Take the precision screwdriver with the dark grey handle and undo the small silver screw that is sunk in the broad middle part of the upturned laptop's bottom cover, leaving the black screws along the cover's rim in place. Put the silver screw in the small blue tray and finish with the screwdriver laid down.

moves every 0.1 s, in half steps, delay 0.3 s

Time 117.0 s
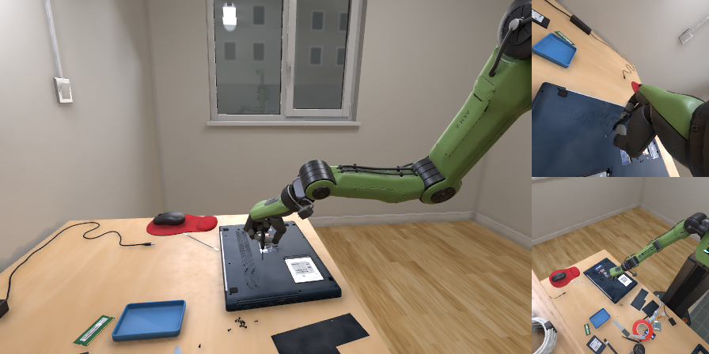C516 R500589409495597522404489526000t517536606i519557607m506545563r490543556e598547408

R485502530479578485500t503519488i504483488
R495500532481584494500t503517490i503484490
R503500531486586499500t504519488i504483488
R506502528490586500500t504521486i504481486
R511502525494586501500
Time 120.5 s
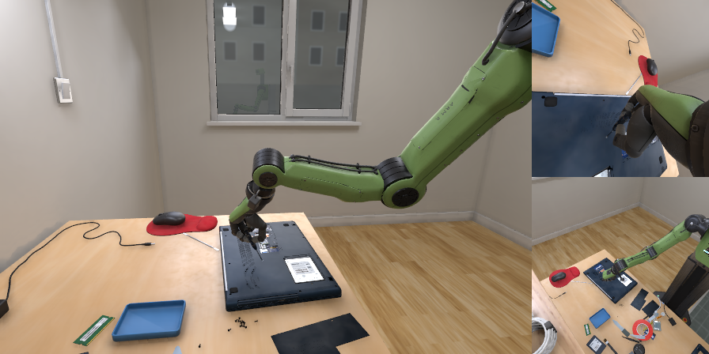C516 R494590411532595506421522558000t517536606i519557607m506545563r490543556e572544398

R517502518500586502500t503521486i504481486
R522500511505582507500
R526500504509568514500
R523500497511516525500
R518500492513460534500
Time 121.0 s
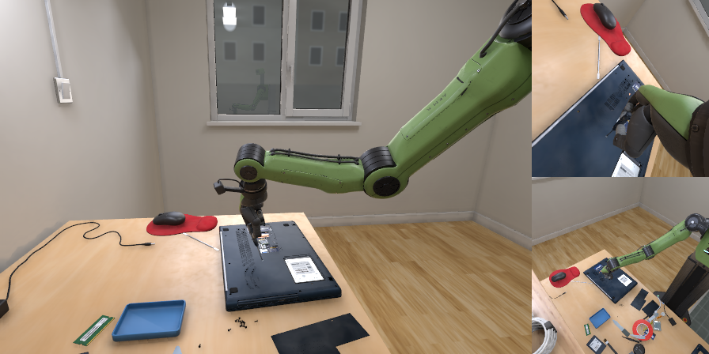C516 R496589416524594477483527595000t517536606i519557607m506545563r490543556e563539398

R513500487515426532500
R508500483517416524500
R504502482520414519500
R502502480523414515500
R503502478528414510500
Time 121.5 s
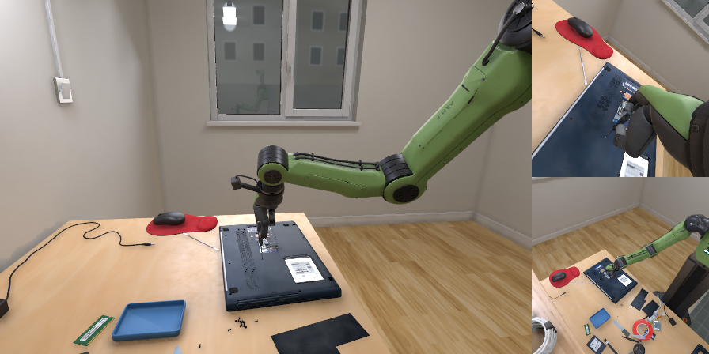C516 R500589416502599484480516597000t517536606i519557607m506545563r490543556e578545403

R503504476531414507500
R502504474536416502500
R500506471538422494500
R488510469539436474500
R475510474532456456500
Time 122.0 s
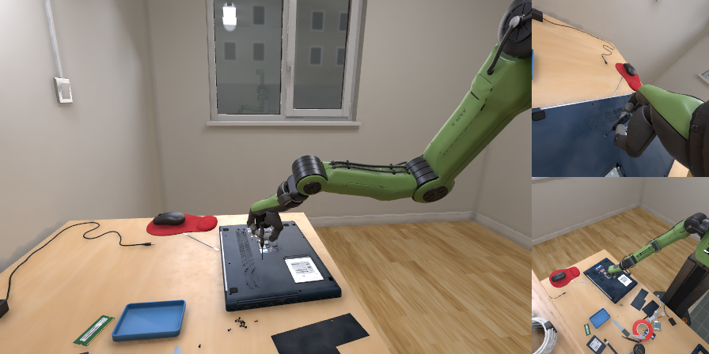C516 R500588412495600505420493559000t517536606i519557607m506545563r490543556e596546409

R467508493508500453500
R466504513488544461500
R476502527477572474500t503517490i503484490m500500499
R487502532478582487500t502513493i502488493r500500499
R497500532482584496500t502510494i502490494
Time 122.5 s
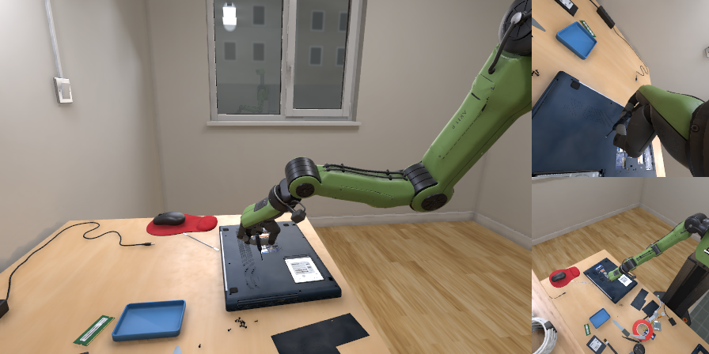C516 R497589408513595529402507520000t517536606i519557607m506545563r490543556e587549401

R504500529488586499500t502512493i501488493
R509502526491586502500t502515491i500486491
R513502523496586501500t502517490i501484490m500500501r500500501
R516500520498586500500t503519488i502483488
R517500514502582500500t503521486i504481486
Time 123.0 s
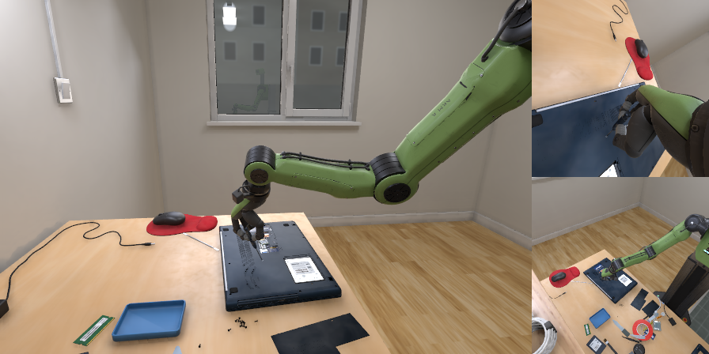C516 R494590413532594494440526575000t517536606i521557607m506545562r490543555e568542398

R520500504507560514500
R525498497512528527500
R524498493513480534500
R517500489514442532500
R507500485517420526500
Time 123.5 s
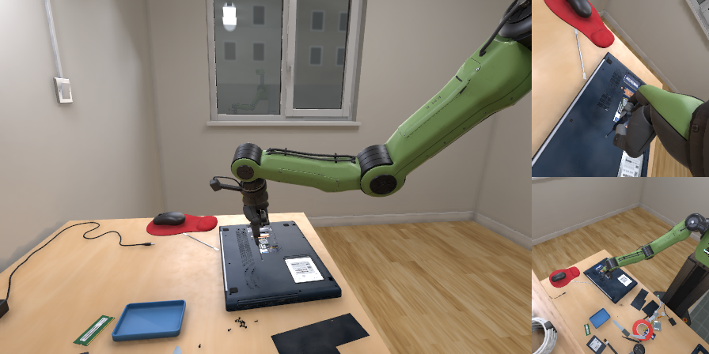C516 R497589416517595475502525597000t517536606i519557607m506545563r490543556e563539398

R504500482520416521500
R502500480523414515500
R503502478526414512500
R503502476531416509500
R502504474534416503500
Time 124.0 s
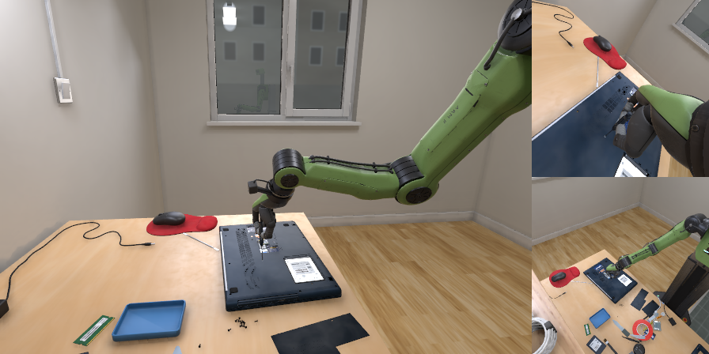C516 R500589415500599489462510592000t517536606i519557607m506545563r490543556e585546405

R500506471540420494500
R494508470541430482500
R480508477530458466500
R467508491515492452500
R464506506494530454500
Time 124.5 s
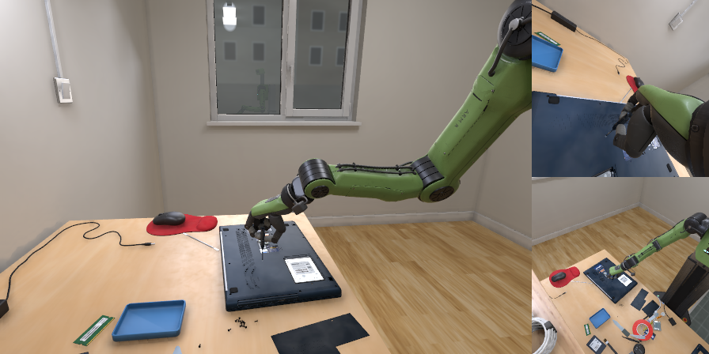C516 R500589410494599515408488537000t517536606i519557607m506545563r490543556e598546409

R471504520481560467500
R485502531479578483500
R495500532481584494500
R503500531486586499500
R506502528491586502500
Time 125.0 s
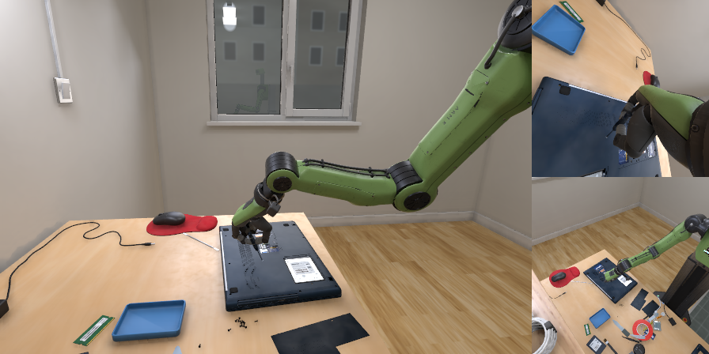C516 R494590409527595518410518540000t517536606i519557607m506545563r490543556e577547398

R513502525496586501500
R516500520498586502500
R519500514502586502500
R521500509505578507500
R520500500510536521500
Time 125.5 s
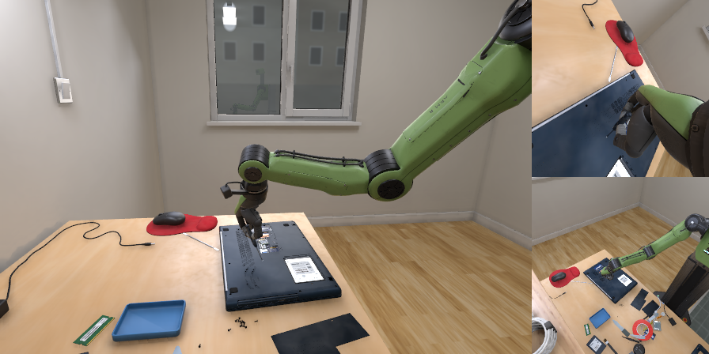C516 R494590415530594487454526585000t516536606i519557607m506545563r490543556e565541398

R522500493513486534500
R521498488515446534500
R513500487514426528500
R503500484518416520500
R500500482523414517500
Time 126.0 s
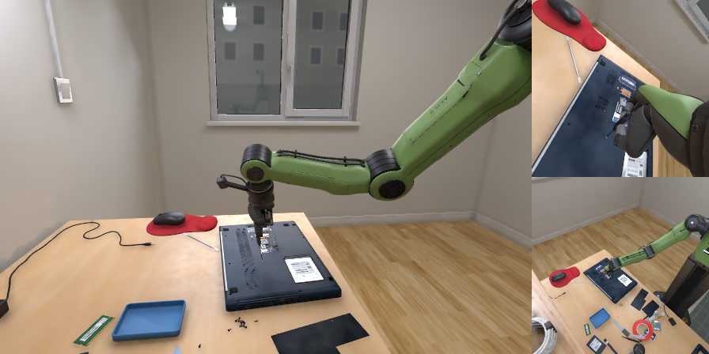C516 R498589416507598480499520598000t517536606i519557607m506545563r490543556e570542400

R502502480526414514500
R503502476528416510500
R503504476532420505500
R501504476533428501500
R501506478529442498500
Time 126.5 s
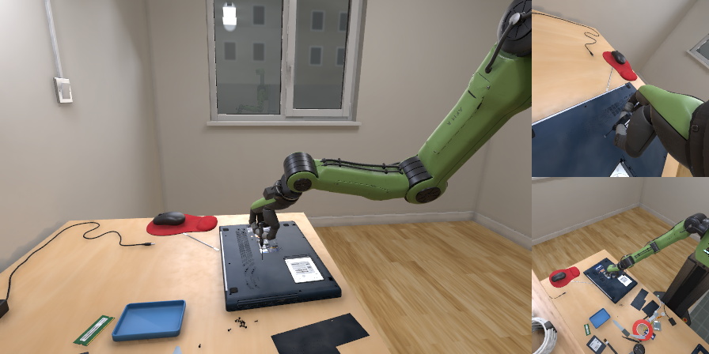C516 R500588414497600498435500576000t517536606i519557607m506545563r490543556e591546408

R502506482523456497500
R503504488515474497500
R501504494506488499500
hold
hold
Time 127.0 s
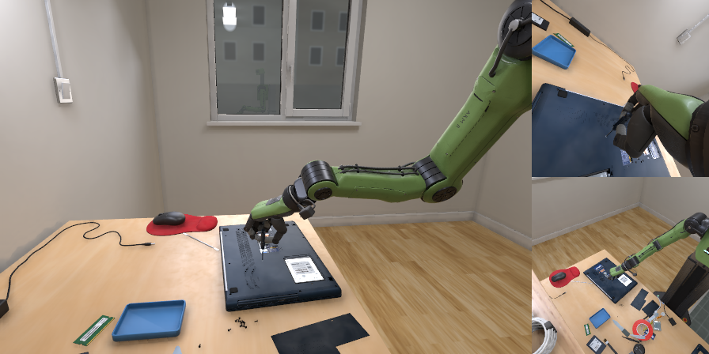C516 R500589410492598518406487531000t517536606i519557607m506545563r490543556e600546409

R493504492513488488500
R485506486520480474500
R473506492512498462500
R466506505498526454500
R467504519484554462500
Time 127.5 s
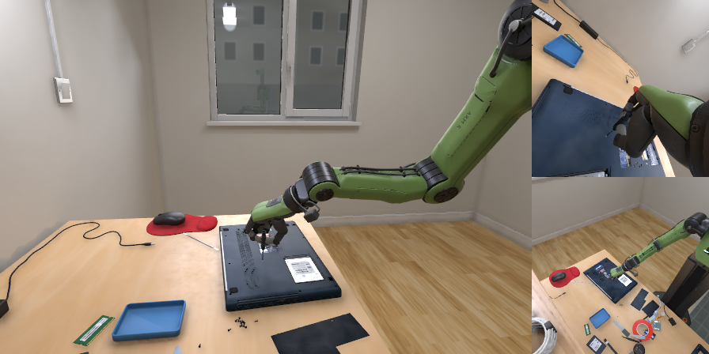C516 R500589409493597524403488521000t517536606i519557607m506545563r490543556e599547408

R477502528478570477500t504518488i503482488
R491500533480580489500t505519488i504482487
R501500531484584497500t504520487i504481486
R506500528490586500500
R509502526493588503500
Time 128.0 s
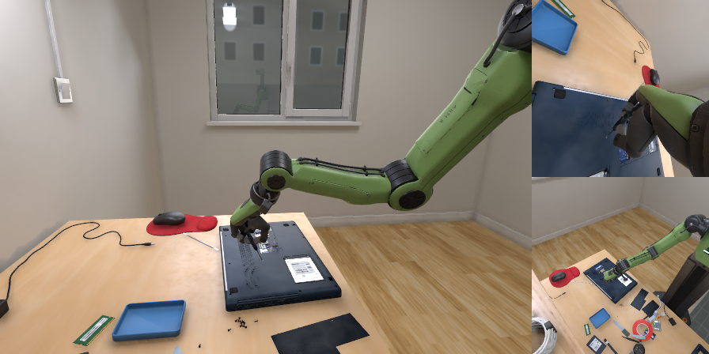C516 R494590410529595514413520546000t517536606i519557607m506545563r490543556e575546398

R513502523496588501500
R517500518500586502500
R522500511505582507500
R524500503509568514500
R523500497511516525500
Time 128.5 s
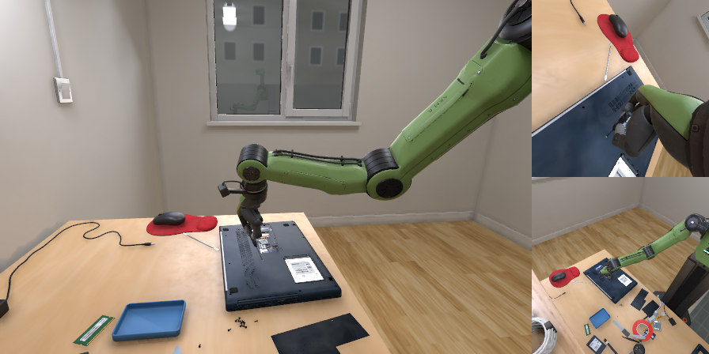C516 R495590415527594481469527591000t518536606i519557607m506545563r490543556e564540398

R518500492513460534500
R513500488515426532500
R508500483517416524500
R504500482520414519500
R502500480525414516500
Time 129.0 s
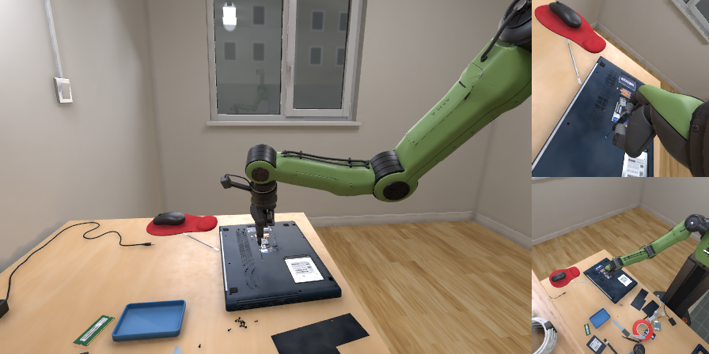C516 R499589416505598481495519598000t518536606i519557607m506545563r490543556e572543401

R503502478528414510500
R503502476531414507500
R502504474536416502500
R500506471540422494500
R488508471539436474500
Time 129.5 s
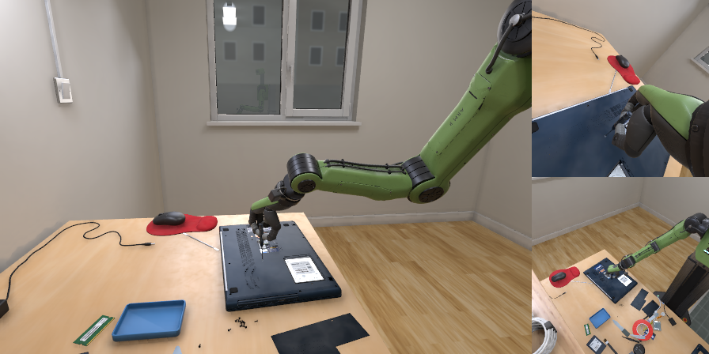C516 R500588413497600498434500575000t518536606i519557607m506545563r490543556e593546408

R475508474532458456500
R465508492508500453500
R466504513488544461500t501518488i504483488
R476502527477572474500t501515492i503486491m500500499r500500499
R487500532478582487500t500510495i502489494m500501499
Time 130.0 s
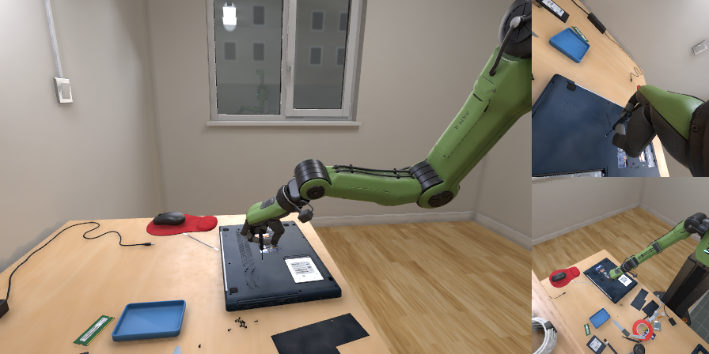C516 R498589408504596529402499518000t518536606i519557607m506545563r490543556e592548403

R497500532482586496500i502490494
R504500529488586499500
R509500526491586502500t500509496i502491495m500500501
R513500523496586501500t500511494i502489493r500500501
R516502520500586500500t501513492i503487492
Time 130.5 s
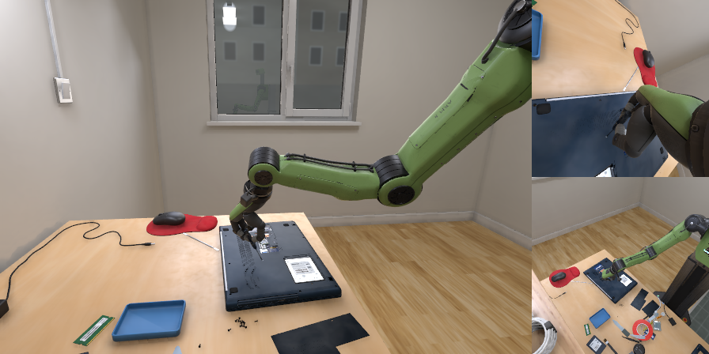C516 R494590412533594505424523560000t518536606i519557607m506545562r490543555e570543398

R517502514502582500500t501516491i503485491
R521500505507560514500t502518489i504484489
R525498497512528527500t502520487i504482487
R524498493513480534500i504481486
R517500489514442532500
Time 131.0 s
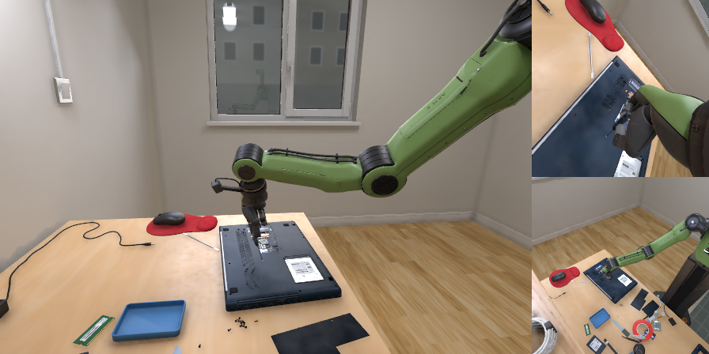C516 R496590416522594475493527596000t518536606i519557607m506546563r490543556e562539398

R507500485517420526500
R503500484520416521500
R502500482523414517500
R503502478526414514500
R503502476531414507500
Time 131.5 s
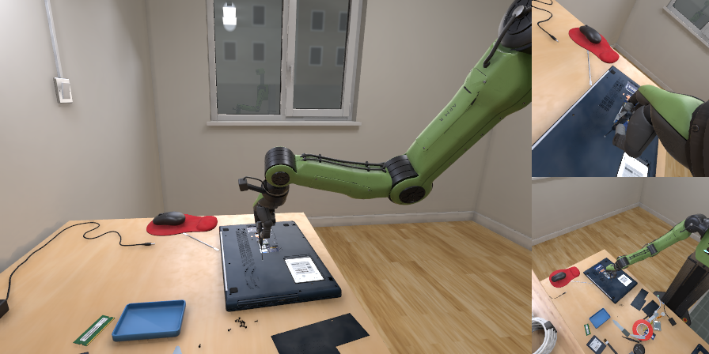C516 R500589415501599487470513594000t518536606i519557607m506546563r490543556e581545404

R502504474534416501500
R498506471538420494500
R494508470540430484500
R480508477530458466500
R468508489515492450500
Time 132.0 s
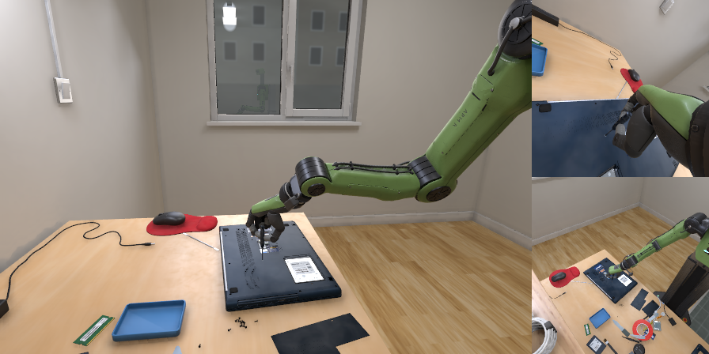C516 R500588411494599509414490550000t518536606i519557607m506546563r490543556e597546409

R464506506494530454500
R471504520480560469500
R485500531479578485500t502518489i504482488
R495500532481584494500t501516490i503484489
R503500531486586499500t502518489i504482488
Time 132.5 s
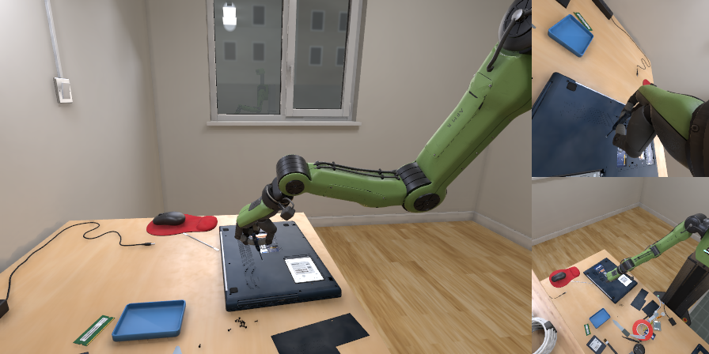C516 R496590408520595525405512528000t517536606i519557607m506546563r490543556e582548399

R506502528492586500500t502520487i504481486
R511502525496586501500
R516500520498586502500
R519500514502586502500
R521500509507576508500
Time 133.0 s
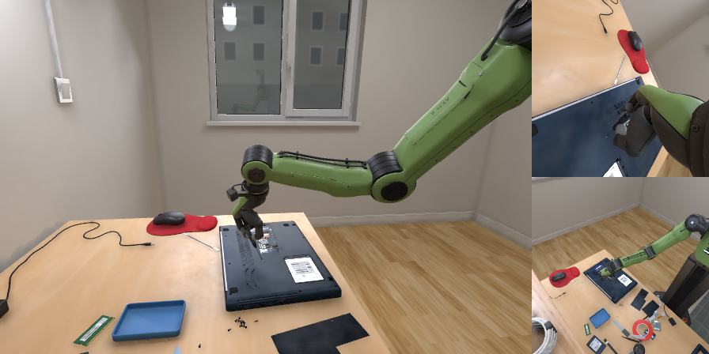C516 R494590414531594489448526582000t517536606i519557607m506546563r490543556e567541398

R520500500510536521500
R522500493513488534500
R521498488515446534500
R513500487516424528500
R505500485518416520500
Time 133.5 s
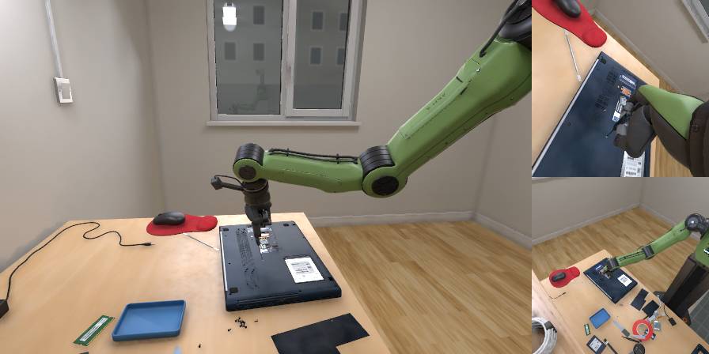C516 R497589416512596476505523597000t516536606i519557607m506546563r490543556e565540399

R500500482523414517500
R502502480526414514500
R503502476528416510500
R503504476532422505500
R501504476533428501500
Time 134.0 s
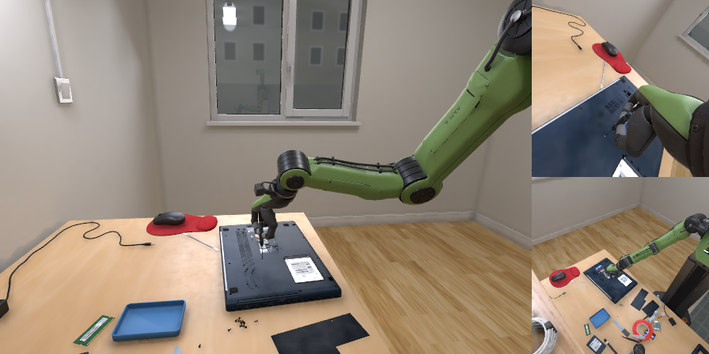C516 R500589415499600491453507588000t516536606i519557607m506546563r490543556e588546406

R501506478529442498500
R502506482525454497500
R500504490515472497500
R501504494506488499500
hold
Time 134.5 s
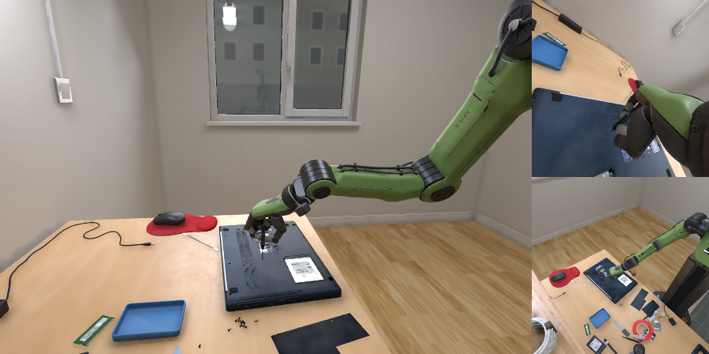C516 R500589410493599514409488539000t516536606i519557607m506546563r490543556e599546409

hold
R493504492511488488500
R484506488520482474500
R473506492513498460500
R466506505498524454500
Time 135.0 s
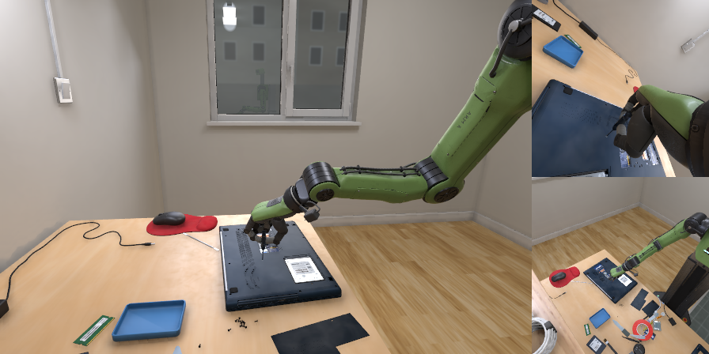C516 R500589409491597522404486523000t516536606i519557607m506546563r490543556e600546409

R467504517483552464500
R477502528478572477500t504518489i503482488
R491500533480582489500t504516490i503484489
R499500533484584497500t504518489i503482488
R506500530490586500500t504520487i504481486
